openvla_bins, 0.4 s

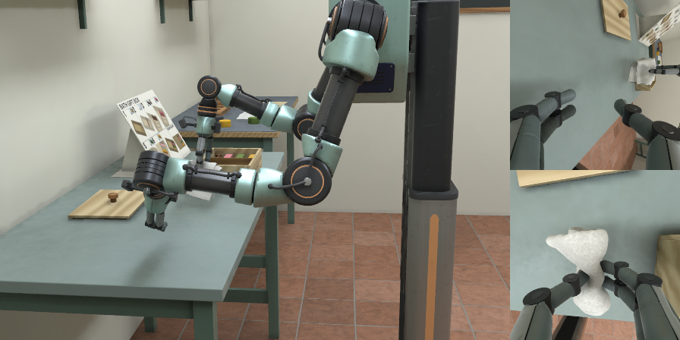R -163 -16 1922, -12 99 12, 12 -11 99, 11, tips 0 -15 144, 12 13 146, -12 14 146. L -217 94 1518, -3 39 92, 27 -88 38, 50, tips 0 34 146, 12 -33 147, -12 -33 147. Base. Camera 563, -2 -97 -24

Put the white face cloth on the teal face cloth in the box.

132 108 133 135 126 138 0 128 128 128 128 128 128 128 128 128 128 128 128 128 128 128 101 128 128 128 128 128 128 128 128 128 128 128 128
